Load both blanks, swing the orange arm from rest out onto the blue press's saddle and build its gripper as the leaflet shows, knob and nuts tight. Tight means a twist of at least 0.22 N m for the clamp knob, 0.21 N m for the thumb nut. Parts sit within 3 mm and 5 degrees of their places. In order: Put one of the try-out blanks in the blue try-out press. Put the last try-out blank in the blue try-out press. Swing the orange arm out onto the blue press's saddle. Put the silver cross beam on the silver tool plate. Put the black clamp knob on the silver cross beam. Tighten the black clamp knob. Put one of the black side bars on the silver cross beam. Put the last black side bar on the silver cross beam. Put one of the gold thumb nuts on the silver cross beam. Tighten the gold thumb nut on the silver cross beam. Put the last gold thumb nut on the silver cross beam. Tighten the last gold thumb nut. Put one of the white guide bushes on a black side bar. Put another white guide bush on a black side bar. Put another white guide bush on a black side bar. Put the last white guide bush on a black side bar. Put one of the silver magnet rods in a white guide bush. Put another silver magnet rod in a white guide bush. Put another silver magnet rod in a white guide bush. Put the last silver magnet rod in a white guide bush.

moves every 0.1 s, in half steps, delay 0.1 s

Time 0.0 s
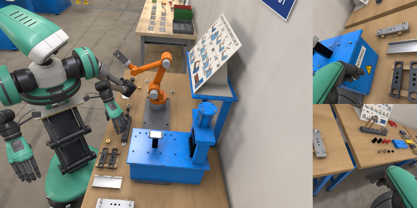C540 R388691369500600501561501421096t515488623i521606624m504606625r487607622l472604602e291620401 L456706444500600499439501579096t515512623i521394624m504394625r487393622l472396602e466707530

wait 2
Li501500500r500511501l500502501
Li502500500m501500500r500542494l502524507
Li502500500m502500500r502563467l506554496
Lr503551448l507561468
Ll504538454
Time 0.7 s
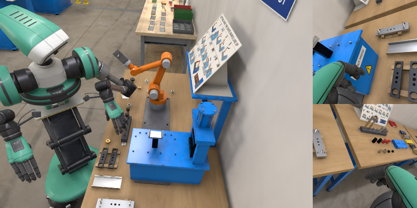C540 R388691369500600501561501421096t515488623i521606624m504606625r487607622l472604602e291620401 L456706444500600499439501579096t515512623i523395624m505394625r488437614l474423609e466707530

Ll502511463
Ll501500486
Lr500500495l501500495
Ll500500497 B499500503
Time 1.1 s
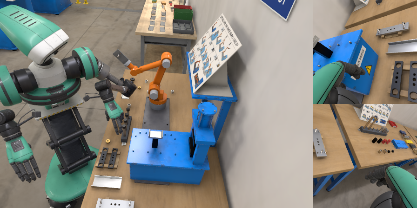C540 R388691369500600501561501421096t515488623i521606624m504606625r487607622l472604602e291620401 L456706444500600499439501579096t515512623i523394624m506394625r490460571l479461562e466707530

Lr500499497l500500498 B497499511
Ll500500499 B494498521
B491497531
B489497541
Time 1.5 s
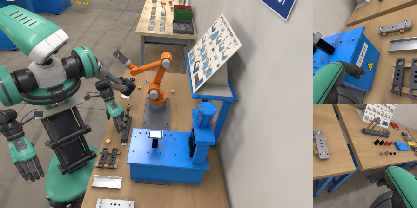C540 R392691371500600501564501423096t515488623i521606624m504606625r487607622l472604602e293620399 L456707448500600499436501577096t515512623i523394624m506394625r490460567l479461560e464707534

B486496551
B484495559
B482494565
B481493571
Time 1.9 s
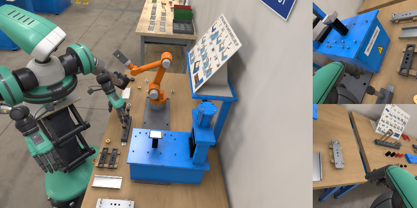C540 R405691380500600501574501433096t515488623i521606624m504606625r487607622l472604602e303620393 L457707466500600499425501567096t515512623i523394624m506394625r490459567l479461560e452707552

B479492575
B479492578
B478493580
B478493579
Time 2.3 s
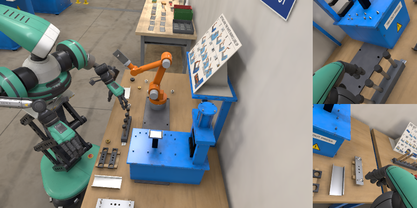C540 R421691397500600500587501451096t515488623i521606624m504606625r487607622l472604602e319620388 L453706493500600499413501548096t515512623i523394624m506394625r490459567l479461560e429707575

B479492577
B480492574
B481494570
B483495563
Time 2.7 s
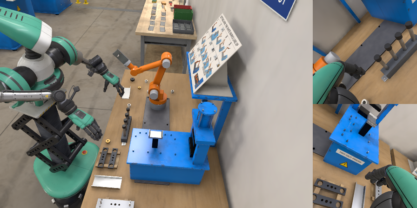C540 R434691419499600500596501473096t515488623i521606624m504606625r487607622l472604602e337620386 L443706519501600499404501527096t515512623i523394624m506394625r490459567l479461560e400707594

L501500502 B485495556
B487495548
B489496538
B492498528
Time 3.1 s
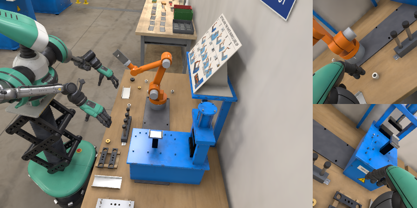C540 R440691437499600500600501490096t515488623i521606624m504606625r487607622l472604602e351620387 L431706537501600500400501510096t515512623i523394624m506394625r490459567l479461560e376707603

B495499518
hold
hold
hold
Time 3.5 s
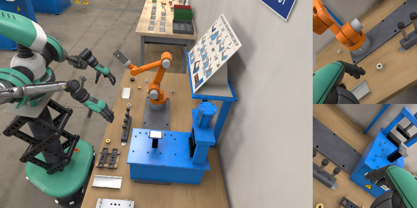C540 R441691443499600500600501496096t515488623i521606624m504606625r487607622l472604602e355620388 L427706542501600500400501504096t515512623i523394624m506394625r490459567l479461560e368707605

hold
hold
hold
hold
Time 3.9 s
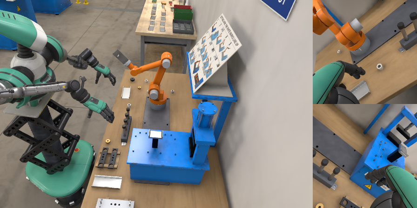C540 R441691442499600500600501496096t515488623i521606624m504606625r487607622l472604602e355620388 L427706542501600500400501504096t515512623i523394624m506394625r490459567l479461560e368707605

hold
L533506511493498500500t500495501i500509501m500506500
L565514524487498499500t500489501i500514501m500511500
L581522542483498500500t500489501i501514500m500512500
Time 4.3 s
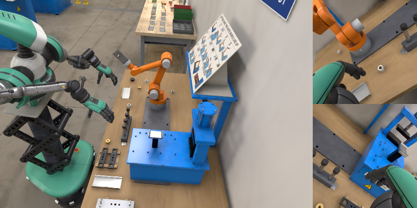C540 R441691442499600500600501496096t515488623i521606624m504606625r487607622l472604602e355620388 L432707543500600496400501503096t515509624i523400625m506397625r490459567l479461560e368707605

L583530558480496500500t500488500i501505500m500512500
L572536574477496499500t500495500i500505500m500505500
L557540585477496499500t500494500m500505500
L545544591479496498500t500496500m500502500r500500499
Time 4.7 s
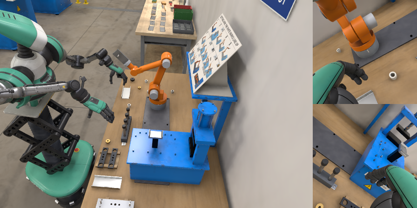C540 R441691442499600500600501496096t515488623i521606624m504606625r487607622l472604602e355620388 L448714556500598481400500501072t515497624i524411625m506410625r490459567l479461560e363707607

L535546596482496499500t500487500i500505500m500506499r500500497l500499498
L534548597482496499500t500498500i500501500m500501500r500500499l500499500
L532548591482496499500t500502500i500499500r500500501l500500501
L522550563487496499500
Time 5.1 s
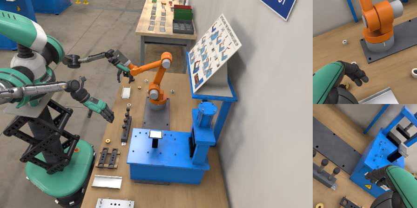C540 R441691442499600500600501496096t515488623i521606624m504606625r487607622l472604602e355620388 L456724576500594467400500499061t515490624i523415625m506413625r490460565l479460559e354708610

L510548535
L504530512499498498500t500501500
L500510503
hold
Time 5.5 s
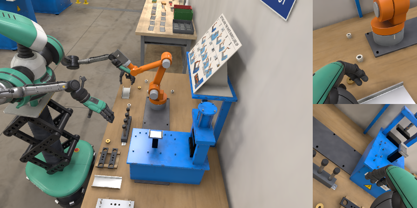C540 R441691442499600500600501496096t515488623i521606624m504606625r487607622l472604602e355620388 L459732583501593462400500497066t515494624i523413625m506412625r490460566l479461560e352710609

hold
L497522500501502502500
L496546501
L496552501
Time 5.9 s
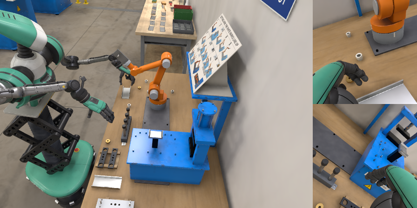C540 R441691442499600500600501496096t515488623i521606624m504606625r487607622l472604602e355620388 L458736583500593463400500498067t515494624i523413625m506412625r490460566l479461560e352710609

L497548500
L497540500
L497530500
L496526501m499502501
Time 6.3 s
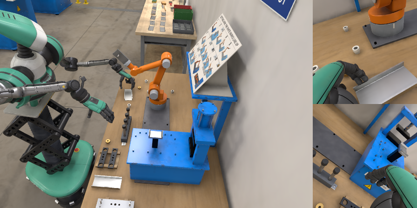C540 R441691442500600500600500496096t515488623i521606624m504606625r487607622l472604602e355620388 L458744583502593463400501498067t515494624i523413625m507411624r490460566l479461560e350712607

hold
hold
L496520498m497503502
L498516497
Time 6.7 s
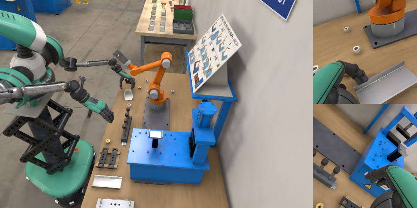C540 R441691442500600500600500496096t515488623i521606624m504606625r487607622l472604602e355620388 L458744583504593463400503498067t515494624i523413625m508411624r490460566l479461560e349713606

L502500489499496508500m497503503
L507486480498490511500m497503503
L512498476498486511500
L515518477499486506500m499502500
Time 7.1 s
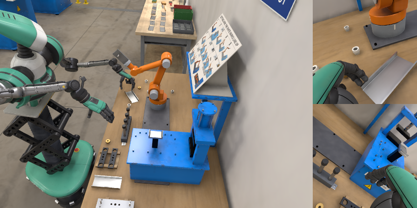C540 R441691442499600500600501496096t515488623i521606624m504606625r487607622l472604602e355620388 L459743580502593463400499493066t515494624i523413625m505414627r490460566l479461560e351713606

L508532484500490503500m501500499
L502532493m501499499
L499524498m501498499
hold
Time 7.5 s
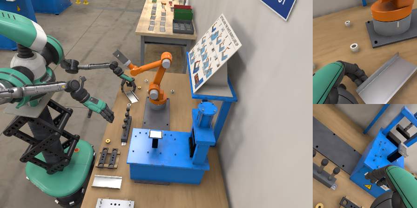C540 R441691442500600500600500496096t515488623i521606624m504606625r487607622l472604602e355620388 L461747578503593462401498487065t515494624i523412625m506415625r490460566l479461560e352715603

L497514500m500497501
Lm500497501
L497508500m499496502
L498478497499498506500m499495502
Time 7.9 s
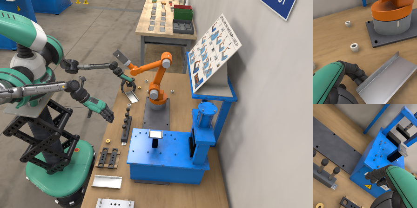C540 R441691442500600500600500496096t515488623i521606624m504606625r487607622l472604602e355620388 L461748578504593463401499487066t515494624i523412625m507415624r490460566l479461560e352715603

L501450494498494504500
L508454487500482500500m500499500
L508480477502470499500m500502500
L509496471500464500500
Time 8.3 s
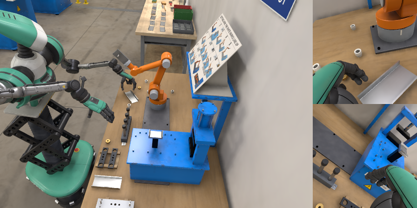C540 R441691442499600500600501496096t515488623i521606624m504606625r487607622l472604602e355620388 L462741575506593463403497477068t515494624i523412625m506411626r490460566l479461560e353715603

L509500471500464500500
L508512477502470499500
L505526484502478499500
L501534492500488500500
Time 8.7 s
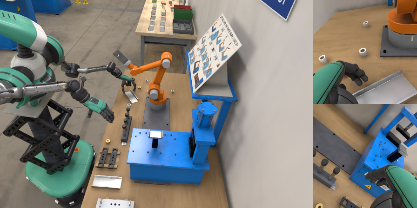C540 R441691442499600500600501496096t515488623i521606624m504606625r487607622l472604602e355620388 L464742570515593466411498454067t515494624i523413625m506412626r490460566l479461560e354719596

L500536497
L500526500
hold
Lm500499500
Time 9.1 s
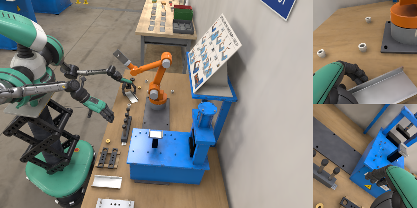C540 R441691442500600500600500496096t515488623i521606624m504606625r487607622l472604602e355620388 L465747570517593466413499451066t515494624i523413625m507413625r490460566l479461560e353721593

hold
Lt500497500i500503500m499503500
L496506498500498500500t500492500i500508500m499508501
L495504496502496499500t500488500i500512500m499512501
Lt500489500i500511500
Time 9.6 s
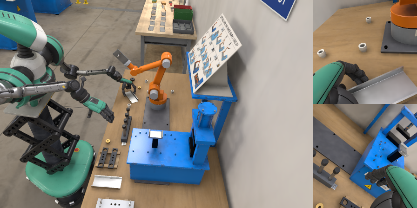C540 R441691442499600500600501496096t515488623i521606624m504606625r487607622l472604602e355620388 L465747570518593467413500451062t515491624i523416625m507414625r490460566l479461560e353722593

Lt500494500i500503500m500501500r500500499l500500499
Lt502478497i499509499m499507498r500500497l500500498
Lt503463491i498517497m499514496l501500497
Lt503459489i498520496m499518495r500500497
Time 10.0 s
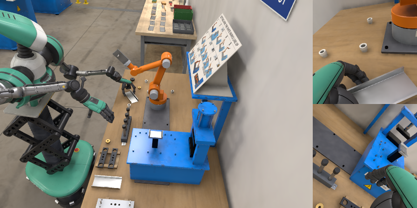C540 R441691442499600500600501496096t515488623i521606624m504606625r487607622l472604602e355620388 L464747569519593468414500450056t515489625i524418626m507418625r490460565l479461559e352722593

Lt504459488i498523496m499520495r500500497l501499497
L498500501
L498492501r500500497l500500498
L498468501r500500497l500500498
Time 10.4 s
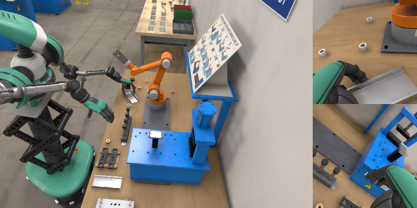C540 R441691442499600500600501496096t515488623i521606624m504606625r487607622l472604602e355620388 L464747569519593468414500450054t515487624i523418625m506418625r490460562l479460556e352722593

L495442504
L479436515r499499497l500499498
L460444527
L457464529
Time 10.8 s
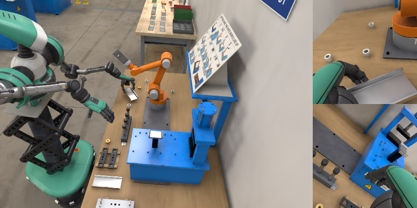C540 R441691442499600500600501496096t515488623i521606624m504606625r487607622l472604602e355620388 L462738571519593468414500450054t515487625i523418626m506418625r490460559l479460553e352721595

L465482523r500499498l500499498
L481494514
L494496505
Lt503460488r500498499
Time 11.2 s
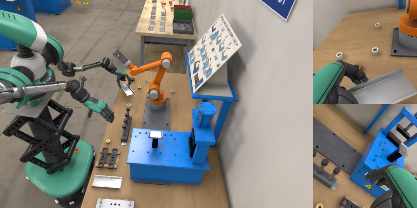C540 R441691442499600500600501496096t515488623i521606624m504606625r487607622l472604602e355620388 L455734576519593468414500450054t515487625i523418626m506418625r490458556l478459551e346719599

hold
hold
B503495500
B508487500
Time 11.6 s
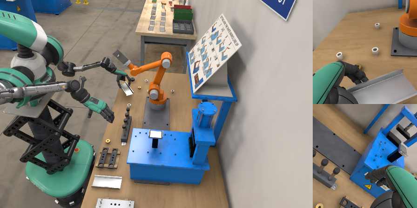C540 R441691442499600500600501496096t515488623i521606624m504606625r487607622l472604602e355620388 L455734576518593468414500450054t514487625i523418626m506418625r490457555l478458551e346719599

B513477499
B518469498
B522461498
B526454498
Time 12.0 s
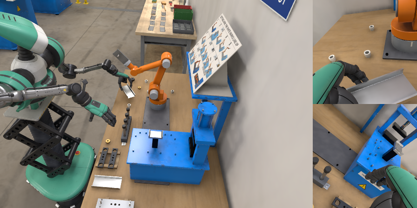C540 R446691433500600500600500495096t515488623i521606624m504606625r487607622l472604602e359620379 L460734567518593467413499450054t514487624i523418626m506418625r490457555l478458551e351719590

B529449498
B532445498
B533443497
B534442497
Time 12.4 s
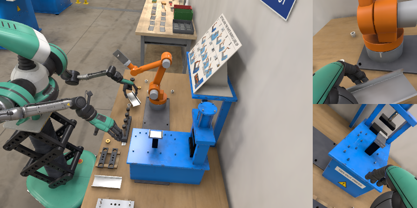C540 R457691410500600500600500495096t515488623i521606624m504606625r487607622l472604602e370620356 L472734543518593467413500450054t514487624i523418626m506418625r490457555l478458551e364719567

B533443498
B532445498
B529449498
B526455498
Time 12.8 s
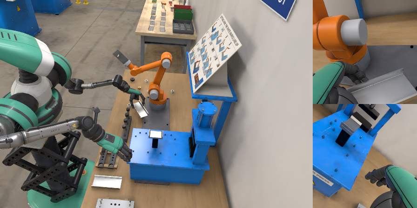C540 R470691383499600500600501494096t515488623i521606624m504606625r487607622l472604602e383620331 L486734516518593467413500451054t514487624i523418626m506418625r490457555l478458551e378719542

B522462498
B518470498
B512478499
B507488500
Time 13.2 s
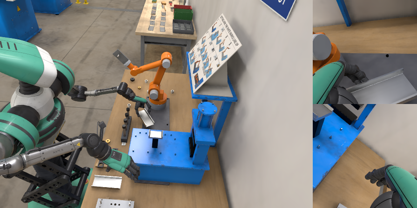C540 R479691365499600501600501494096t515488623i521606624m504606625r487607622l472604602e391620313 L495734498517593468412500452054t514487624i523418626m506418625r490457555l478458551e387719524

hold
hold
hold
hold
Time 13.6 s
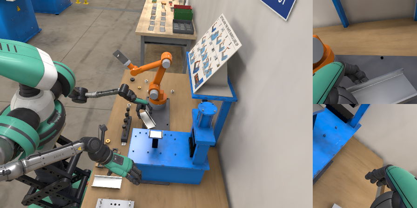C540 R480691362499600500600501494096t515488623i521606624m504606625r487607622l472604602e392620310 L497734495518593467412500452054t514487624i523418626m506418625r490457555l478458551e389719521

hold
hold
Lt505460488
hold
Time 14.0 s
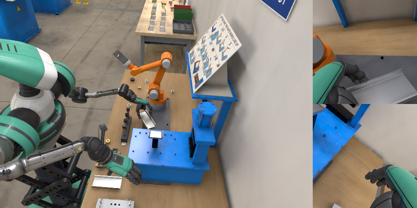C540 R480691362499600500600501494096t515488623i521606624m504606625r487607622l472604602e392620310 L497734495518593467412500452054t514487624i523418626m506418625r490457555l478458551e389719521

hold
hold
L513468481499506498500
L528440460497512500500
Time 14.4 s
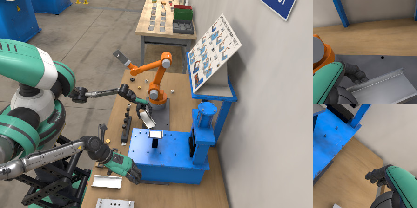C540 R480691362499600500600501494096t515488623i521606624m504606625r487607622l472604602e392620310 L496734495518593467412500452054t514487624i523418626m506418625r490457555l478458551e389719521

L535422447497516500500
L540416443497518500500
L542412442496518498500
L541412440496518498500
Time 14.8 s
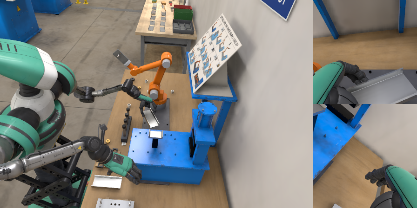C540 R480691362499600500600501494096t515488623i521606624m504606625r487607622l472604602e392620310 L504719485514592464408499462054t515487624i523418626m506418625r490457555l478458551e404716520

L541412440494518499500
L541412440494518499500
L540416436496518498500
L542420432496518498500
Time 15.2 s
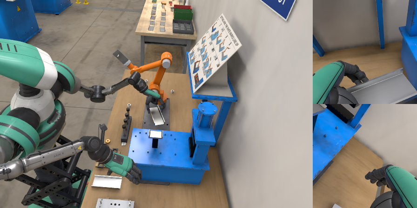C540 R480691362499600500600501494096t515488623i521606624m504606625r487607622l472604602e392620310 L513700472509591460403498475054t515487624i523418626m506418625r490457555l478458551e423709513

L543426426496518498500
L542434419496518498500
L542444412495518496500
L541450408495518496500
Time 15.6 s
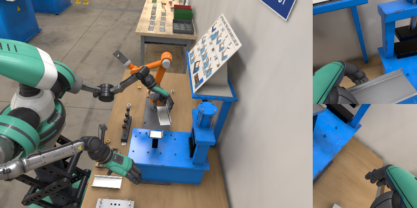C540 R480691362499600500600501494096t515488623i521606624m504606625r487607622l472604602e392620310 L522685456503590457401498489054t515487624i523418626m506418625r490457555l478458551e438698503

L541456408496518498500
L539466412496516498500
L529496434496512498500e516472468
L514524462496506498500e502496499
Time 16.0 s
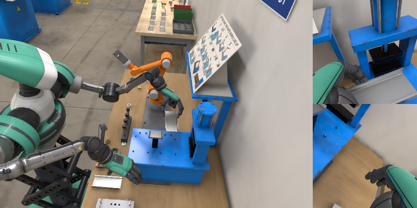C540 R480691362499600500600501494096t515488623i521606624m504606625r487607622l472604602e392620310 L531676436498589455400499503054t515487624i523418626m506418625r490457555l478458551e448686489

L506524488e497506510
hold
hold
hold
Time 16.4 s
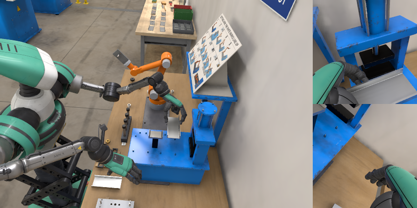C540 R480691362499600500600501494096t515488623i521606624m504606625r487607622l472604602e392620310 L533679430497589454400500506054t515487624i523418626m506418625r490457555l478458551e448685489

L500498500
hold
L496514491
L490544473502502499500
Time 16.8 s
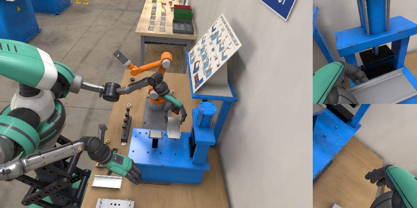C540 R480691362499600500600501494096t515488623i521606624m504606625r487607622l472604602e392620310 L533679430497589454400500506054t515487624i523418626m506418625r490457555l478458551e448685489

L483568460503502498500
L480574460
L481566467502500499500
L485554476
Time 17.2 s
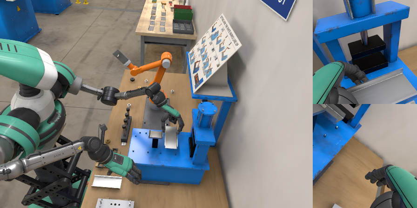C540 R480691362499600500600501494096t515488623i521606624m504606625r487607622l472604602e392620310 L530692423498590456400501506054t515487624i523418626m506418625r490457555l478458551e445693488

L491542487
L495532496
L497520500
hold
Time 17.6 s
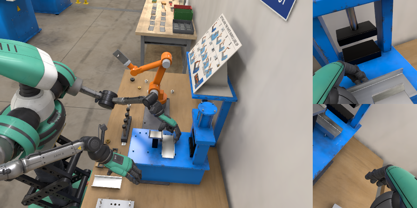C540 R480691362499600500600501494096t515488623i521606624m504606625r487607622l472604602e392620310 L528703420498590456400501506054t515487624i523418626m506418625r490457555l478458551e442699487

L498502501
hold
hold
R493470488500496500500 Lt501479497i499512499m500510499
R487438472500492500500 L500500500t499500500i500501500m500501500
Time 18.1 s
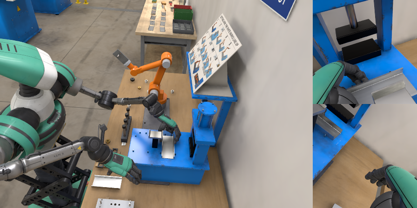C540 R480691362499600500600501494096t515488623i521606624m504606625r487607622l472604602e392620310 L528703420498590456400501506054t515487624i523418626m506418625r490457555l478458551e442699487

R482416461500490500500 L500500500500500500500t500501500i500499500m500499500
R479412458500490500500 Lt500501500i500498500m500498500
R473420450500488500500 Lt500501500i500498500m500498500
R471438440498486501500 Lt500502500i500497500m500497500
